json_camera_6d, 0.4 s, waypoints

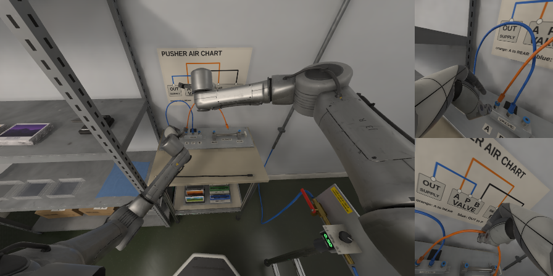R -11 -195 726, -3 50 87, 28 -83 48, 0, tips 18 45 135, 19 56 136, 7 48 68, -11 47 60. L -161 -35 837, 35 3 94, 77 56 -31, 15, tips 15 -29 134, 17 -72 136, 7 -47 80, -11 -43 71. Base. Head 3 44. Camera 669, 0 -72 -70
{"right": {"position": [-0.011, -0.195, 0.726], "rotation": [-0.960, -0.254, 0.115, 0.278, -0.831, 0.482], "gripper": 0.000, "thumb": [0.018, 0.045, 0.135], "index": [0.019, 0.056, 0.136], "middle": [0.007, 0.048, 0.068], "ring": [-0.011, 0.047, 0.060]}, "left": {"position": [-0.161, -0.035, 0.837], "rotation": [0.529, -0.831, -0.171, 0.773, 0.555, -0.306], "gripper": 0.015, "thumb": [0.015, -0.029, 0.134], "index": [0.017, -0.072, 0.136], "middle": [0.007, -0.047, 0.080], "ring": [-0.011, -0.043, 0.071]}, "base": [0.000, 0.000, 0.000], "head": [0.054, 0.769]}

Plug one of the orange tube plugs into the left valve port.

{"right": {"position": [-0.011, -0.193, 0.729], "rotation": [-0.960, -0.255, 0.115, 0.278, -0.831, 0.482], "gripper": 0.000, "thumb": [0.019, 0.060, 0.130], "index": [0.021, 0.041, 0.130], "middle": [0.007, 0.048, 0.067], "ring": [-0.011, 0.047, 0.060]}, "left": {"position": [-0.161, -0.035, 0.837], "rotation": [0.529, -0.831, -0.171, 0.773, 0.555, -0.306], "gripper": 0.015, "thumb": [0.015, -0.028, 0.135], "index": [0.017, -0.073, 0.136], "middle": [0.007, -0.047, 0.081], "ring": [-0.011, -0.043, 0.072]}, "base": [0.000, 0.000, 0.000], "head": [0.053, 0.768]}
